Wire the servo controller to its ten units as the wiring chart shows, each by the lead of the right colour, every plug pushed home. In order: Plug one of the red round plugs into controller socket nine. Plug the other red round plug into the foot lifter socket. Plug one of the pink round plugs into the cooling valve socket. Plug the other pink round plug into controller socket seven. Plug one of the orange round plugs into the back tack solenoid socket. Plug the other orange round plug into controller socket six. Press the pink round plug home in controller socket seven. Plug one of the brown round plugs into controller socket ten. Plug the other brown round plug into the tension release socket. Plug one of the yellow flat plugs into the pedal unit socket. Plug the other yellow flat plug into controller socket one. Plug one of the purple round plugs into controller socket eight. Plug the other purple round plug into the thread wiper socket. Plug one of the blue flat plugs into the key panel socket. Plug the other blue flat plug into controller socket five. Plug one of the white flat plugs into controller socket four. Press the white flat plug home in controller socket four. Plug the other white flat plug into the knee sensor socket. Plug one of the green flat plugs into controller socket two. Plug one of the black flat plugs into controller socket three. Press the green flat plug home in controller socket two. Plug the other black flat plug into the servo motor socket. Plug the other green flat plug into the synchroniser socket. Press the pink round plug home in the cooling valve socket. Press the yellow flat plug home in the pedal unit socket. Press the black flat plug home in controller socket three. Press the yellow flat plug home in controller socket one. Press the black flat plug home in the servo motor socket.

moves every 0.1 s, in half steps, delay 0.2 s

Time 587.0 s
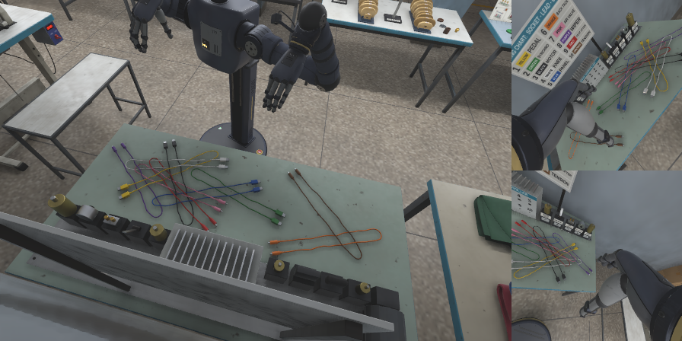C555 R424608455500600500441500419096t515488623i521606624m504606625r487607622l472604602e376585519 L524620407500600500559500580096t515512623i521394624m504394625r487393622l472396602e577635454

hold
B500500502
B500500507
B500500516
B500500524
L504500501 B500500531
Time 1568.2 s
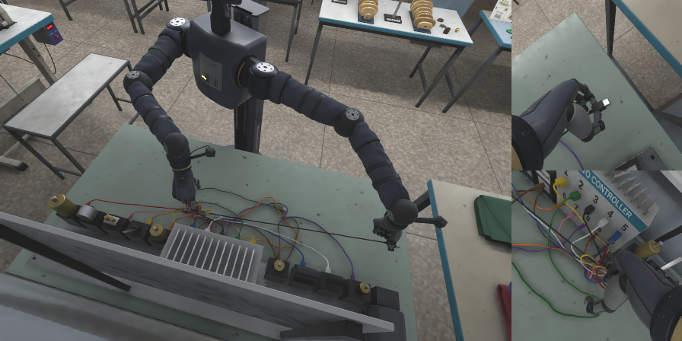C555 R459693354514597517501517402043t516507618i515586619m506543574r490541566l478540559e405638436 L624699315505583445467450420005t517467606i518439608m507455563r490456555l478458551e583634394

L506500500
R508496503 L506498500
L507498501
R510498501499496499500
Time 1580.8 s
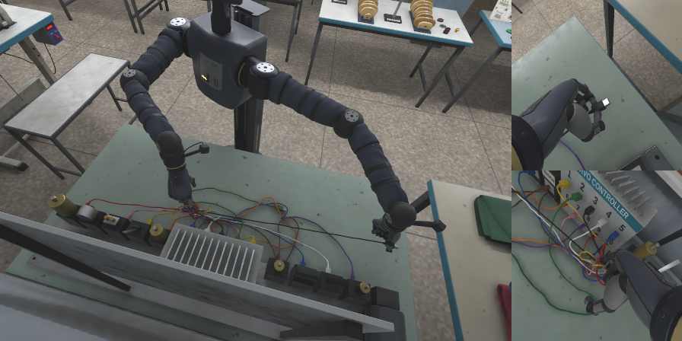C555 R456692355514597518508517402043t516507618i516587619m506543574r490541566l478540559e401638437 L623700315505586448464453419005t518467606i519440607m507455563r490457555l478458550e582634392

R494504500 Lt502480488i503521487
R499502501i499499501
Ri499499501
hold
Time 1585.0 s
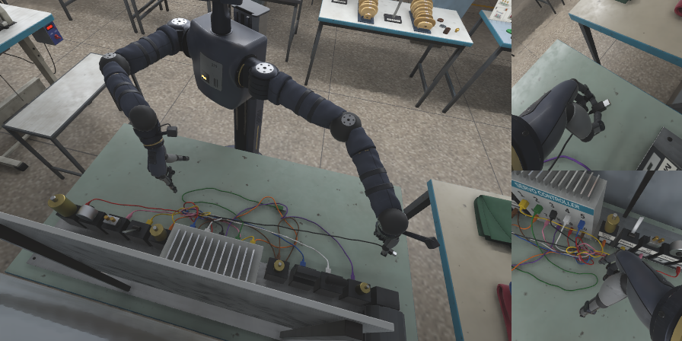C555 R445674367548584523469541414071t515488623i515604624m506543574r490541566l478540559e384628446 L621701311499591460433469432005t517468607i518440609m507455562r490457555l478458550e579633388

R484506518513526485500 L497502494506516494500
R486506520513528485500 L496502493503518494500
R483504520514528486500 L496502493503518494500
R483502520514526486500 L497502494504516496500
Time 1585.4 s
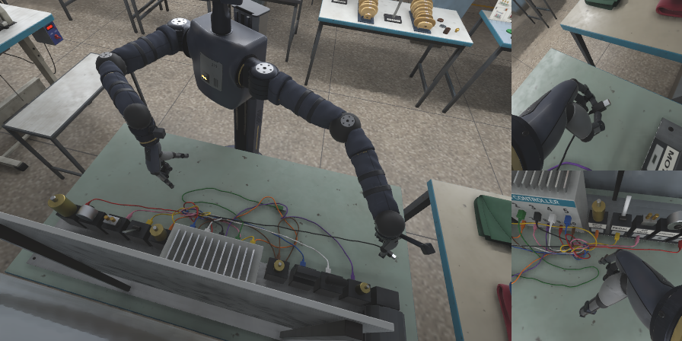C555 R442674371562576519458552426071t515488623i515604624m506543574r490541566l478540559e379630449 L620702310498593463425474440005t517468607i518440608m507455562r490457555l478458550e579633388

R483502520513526485500 L496502493503516494500
R486504520513528485500 L497502491503518494500
R486504520513528485500 L497502491503518494500
R486504520513528485500 L497502491503518494500
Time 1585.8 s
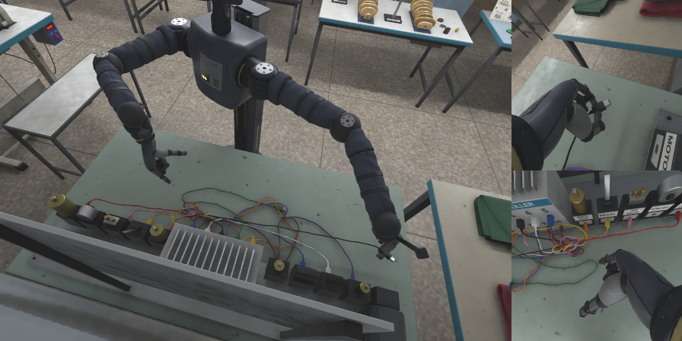C555 R439675374573567512451564441071t515488623i515604624m506543574r490541566l478540559e374633454 L619702308497594466416479449005t517468607i518440608m507455562r490457555l478458550e579633388

R486504520514528486500 L496504493503518494500
R486504520514526486500 L497504494503516494500
R486504520511526486500 L497502491501516496500
R486504520511528486500e479520527 L496502490501518496500
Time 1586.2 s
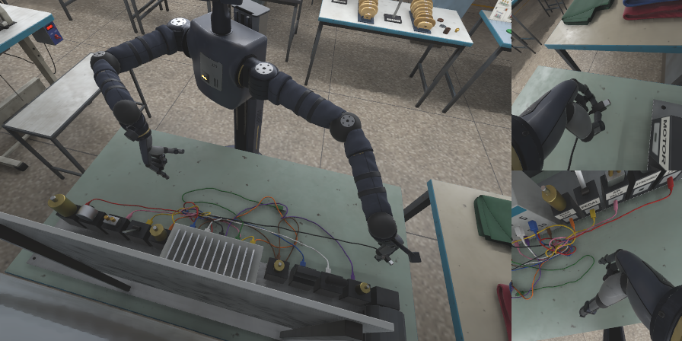C555 R437675378581558502447574459071t515488623i515604624m506543574r490541566l478540559e369635458 L619703307497595469410484460005t518468607i518440608m507455562r490457555l478458550e579633388

R487504521513528485500e481522524 L496502493501518496500
R487504521513526485500 L497504494503518494500
R486504520514526486500 L497504491503518494500
R487504521514528486500 L496504490501518496500
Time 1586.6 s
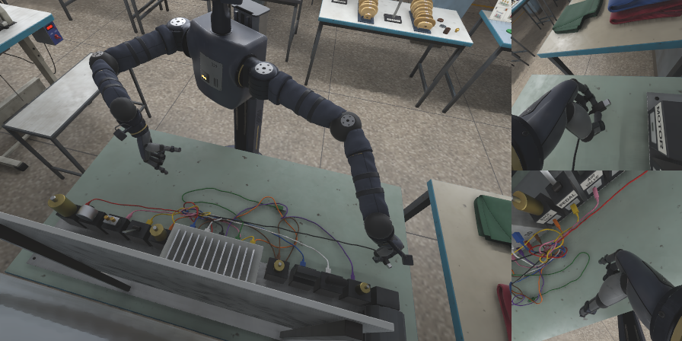C555 R434676382586549489449583477071t515488623i515604624m506543574r490541566l478540559e365639464 L618704305496595470405487472005t518468607i518440608m507455562r490457555l478458550e579633389

R487504521513528485500 L494504491501516496500
R487502521513528485500 L494504491503516494500
R487502521513526485500 L493504490503518494500
R489502520511526486500 L493504487501518496500
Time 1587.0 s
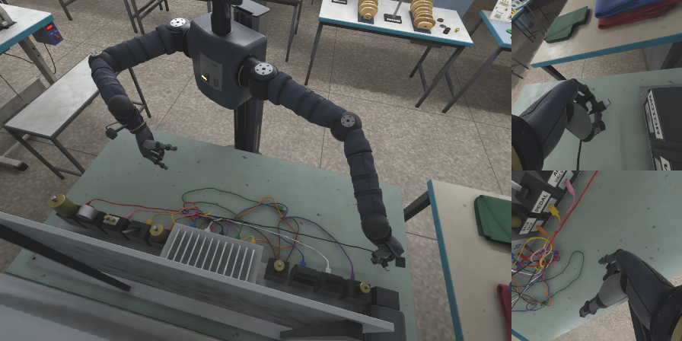C555 R431676386588542476456590495071t515488623i515604624m506543574r490541566l478540559e361641470 L617705303496596473402491484005t518468607i518440608m507455562r490457555l478458550e579633388

R489502517510524487500 L496504487501518496500
R493500516510520490500 L494504486503518494500
R494502511507514493500 L494502486503518494500
R497502506504508496500 L493502484504516496500
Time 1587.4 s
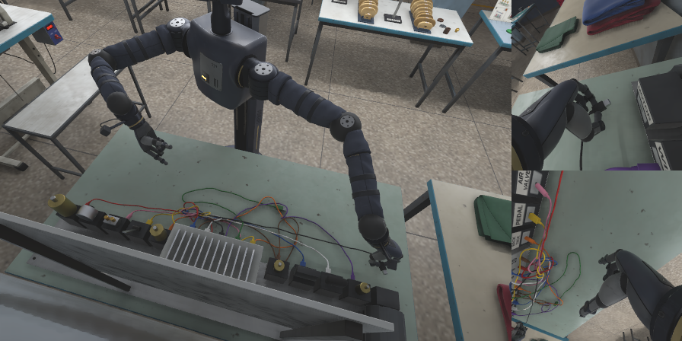C555 R429677389586536462466593510071t515488623i515604624m506543574r490541566l478540559e358642475 L616706300496597475400495497005t518468607i518440608m507455562r490457555l478458550e579633388

R497500503503504497500 L493504484504516496500
L492504483503518494500
R501500501 L493502482503518494500
L493502482504516496500
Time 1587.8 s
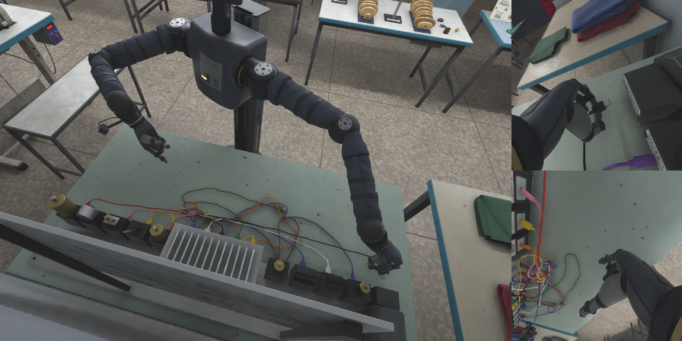C555 R428677390584534458469594515071t515488623i515604624m506543574r490541566l478540559e357643477 L614707297497598479400499510005t518468607i518440608m507455562r490457555l478458550e577634386

L493502484504514496500
L496502487503512497500
L496502490501510499500
L497502494501506499500
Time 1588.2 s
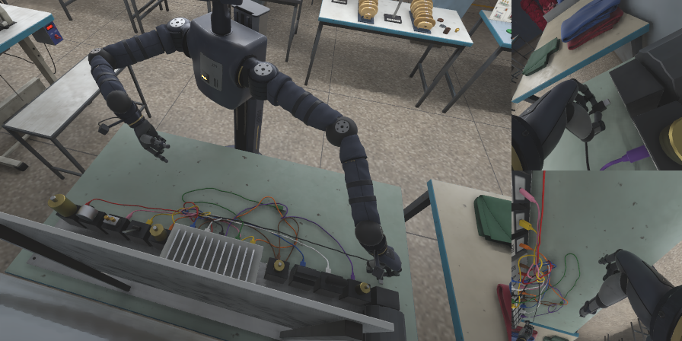C555 R428677390584534459469594515071t515488623i515604624m506543574r490541566l478540559e357643477 L612707294498598482402502521005t518468607i518441608m507455562r490457555l478458550e575634383

L499500499
L500500500500502500500
hold
hold
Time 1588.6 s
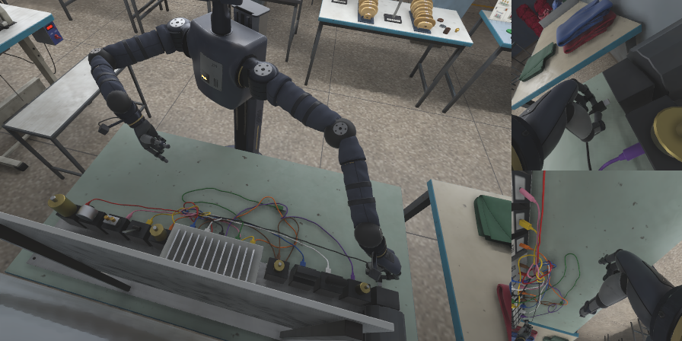C555 R428677390584534459469594515071t515488623i515604624m506543574r490541566l478540559e357643477 L612708292498598483403502525005t518468607i518441608m507455562r490457555l478458550e574635383

hold
hold
L500498500
L499498499
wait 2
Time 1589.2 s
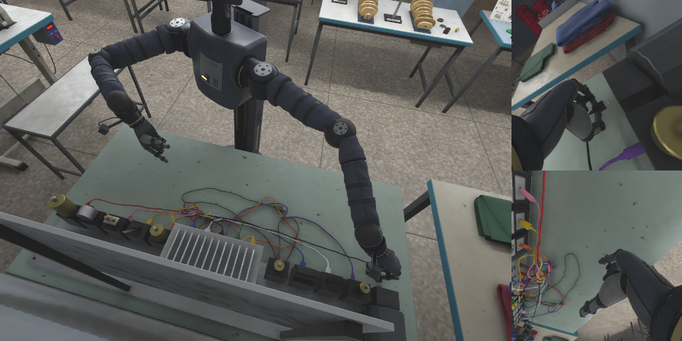C555 R428677390584534459469594515071t515488623i515604624m506543574r490541566l478540559e357643477 L612707292498598483403502525005t518468607i518441608m507455562r490457555l478458550e574635383

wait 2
L500498500499502499500
L500498497499504499500
L500498494499506501500
L499500493499508501500
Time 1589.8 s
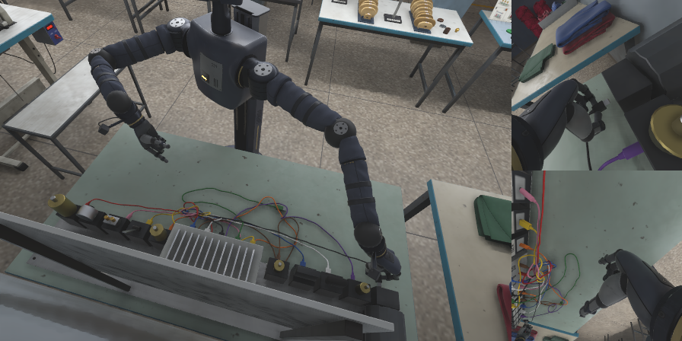C555 R428677390584534459469594515071t515488623i515604624m506543574r490541566l478540559e357643477 L612707292498598482404503526005t518468607i518441608m507455562r490457555l478458550e574635383

L499498493497508500500
L500498494497506500500
L500498494499506501500
L500500494t500489494m500500501
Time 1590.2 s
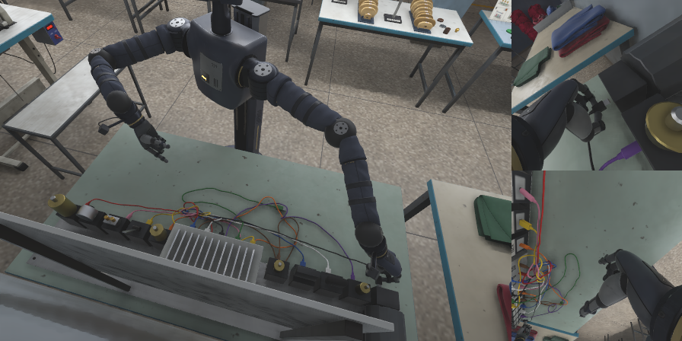C555 R428677390584534459469594515071t515488623i515604624m506543574r490541566l478540559e357643477 L611707290496598481405503531005t518468607i518441608m507455562r490457555l478458550e574635383

L501500496500502500500i502511494
Lt500487493i503513492
L500500500t500485492i503515491
Lt501483490i503517489
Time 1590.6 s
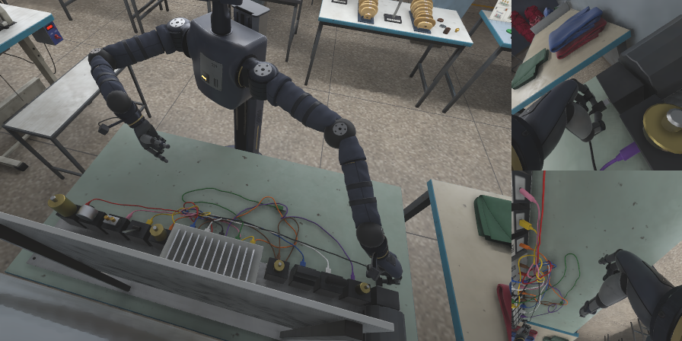C555 R428677390584534459469594515071t515488623i515604624m506543574r490541566l478540559e357643477 L611707289496598481406502533005t518468607i519441608m507455563r490457555l478458550e574635382

L500500500500502500500t501481488i501518488
Lt502479487i503520486
hold
hold
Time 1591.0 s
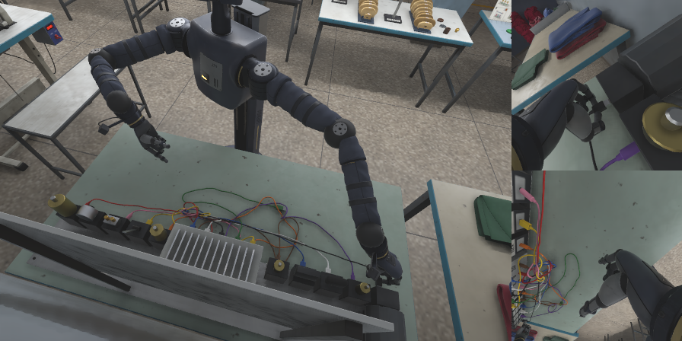C555 R428677390584534459469594515071t515488623i515604624m506543574r490541566l478540559e357643477 L611707289496598481406503534005t518468607i519441608m507455563r490457555l478458550e574635382

hold
L500500500500498500500t501480488i504518488
L500500500501496501500t501485491i503515491m500500499
L500500497501496501500t500489494i502511494
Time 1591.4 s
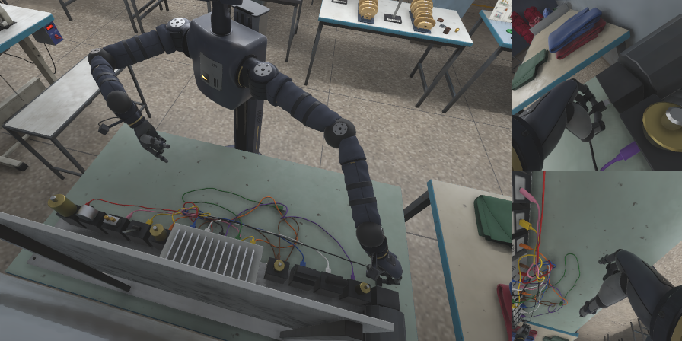C555 R428677390584534459469594515071t515488623i515604624m506543574r490541566l478540559e357643477 L611707289496598481406503533005t518468607i518441608m507455563r490457555l478458550e574635382

L500500494t500490494i502510494
hold
L500500497m500500501
L500500497t500489494i502511494
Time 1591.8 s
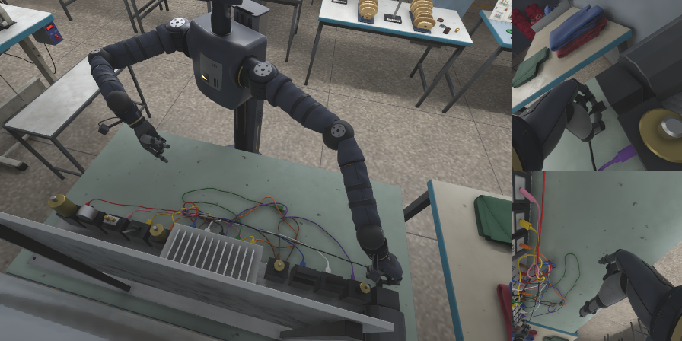C555 R428677390584534459469594515071t515488623i515604624m506543574r490541566l478540559e357643477 L611707289496598482405502531005t518468607i518441608m507455562r490457555l478458550e572635381

L500500497t500490495i502510495
L500500497t500489494i502511494
L499500496t501487492i503513492
L500500494t501485491i503515491
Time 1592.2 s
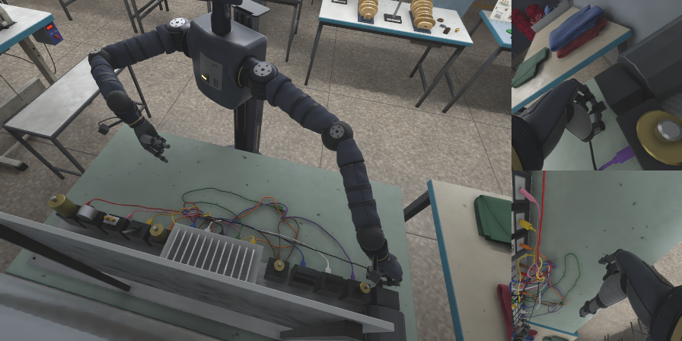C555 R428677390584534459469594515071t515488623i515604624m506543574r490541566l478540559e357643477 L611707288496598481405502531005t518468607i518441608m507455563r490457555l478458550e571636380

Lt501483490i503517490
L500500500500500500500t501480488i501519487
L500500503t502479487i503520486
Lt503479487
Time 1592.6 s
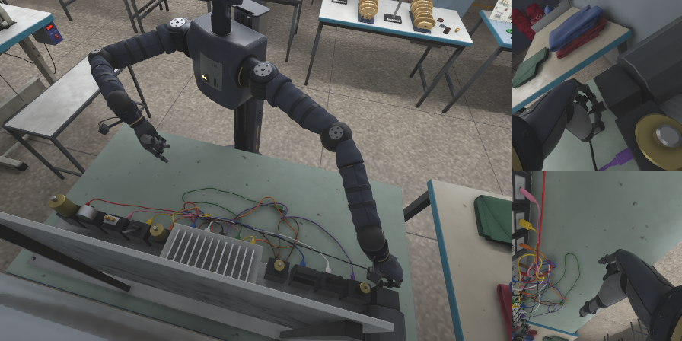C555 R428677390584534459469594515071t515488623i515604624m506543574r490541566l478540559e357643477 L611707288496598481405502531005t517467607i518441609m507455563r490457555l478458550e571636380

hold
hold
hold
hold
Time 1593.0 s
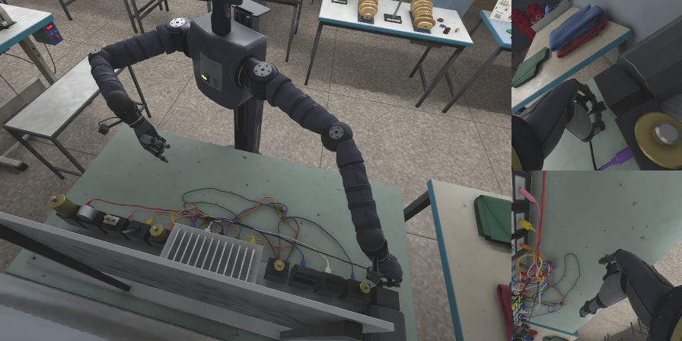C555 R428677390584534459469594515071t515488623i515604624m506543574r490541566l478540559e357643477 L611707288496598481405502531005t518467607i519441609m507455563r490457555l478458550e571636380

L499498496
L497498489t502480488
L496500484i504519487
L496502484t503479487i504520486
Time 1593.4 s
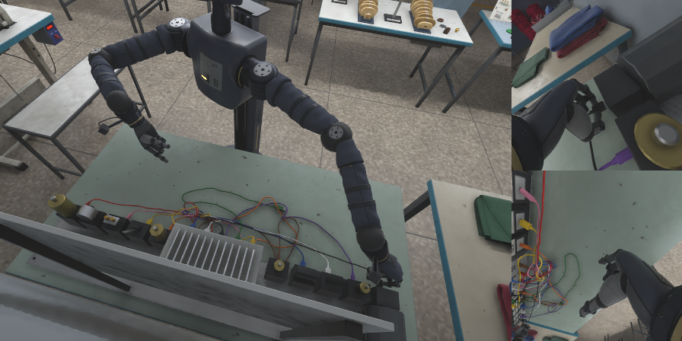C555 R428677391584534459469594515071t515488623i515604624m506543574r490541566l478540559e357643477 L611707287496598482405502531005t517467607i519441609m507455563r490457555l478458550e570636379

L494500486t503479487
L494500486
L494500486
L494502486
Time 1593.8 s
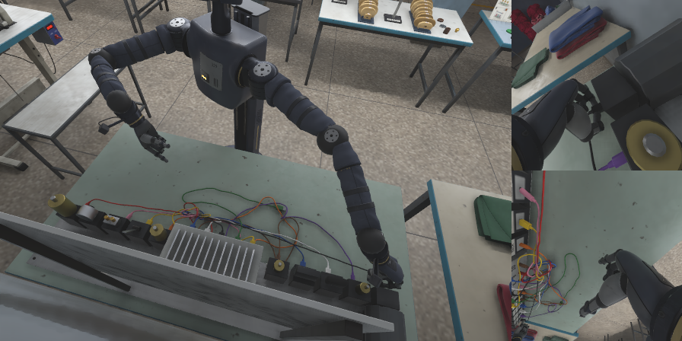C555 R428677391584534459469594515071t515488623i515604624m506543574r490541566l478540559e357643476 L611707286496598482405502531005t515467607i518441608m507455563r490457555l478458550e567637377

L493502484
hold
L494502486
L494502486
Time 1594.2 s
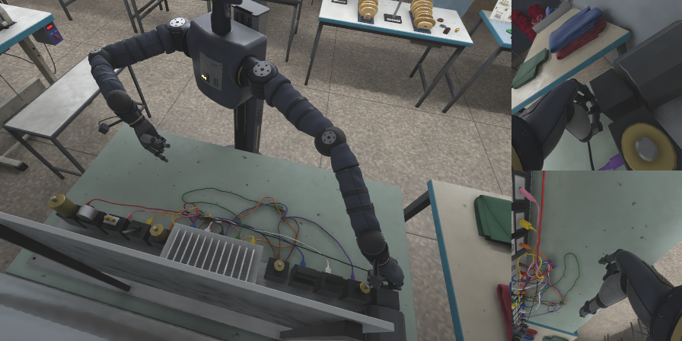C555 R428677391584534459469594515071t515488623i515604624m506543574r490541566l478540559e357643476 L611707285497598481405503530004t513467607i518441608m507455563r490457555l478458550e566638376

hold
hold
L494504486
hold
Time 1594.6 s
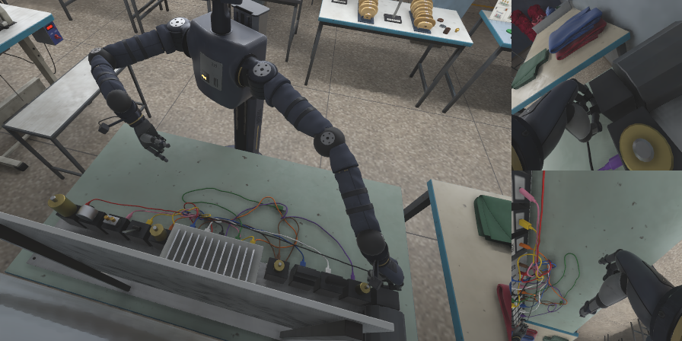C555 R428677391584534459469594515071t515488623i515604624m506543574r490541566l478540559e357643476 L611707285497598481405503531004t513467606i518441608m507455563r490457555l478458550e565638375

hold
hold
L493502487
hold
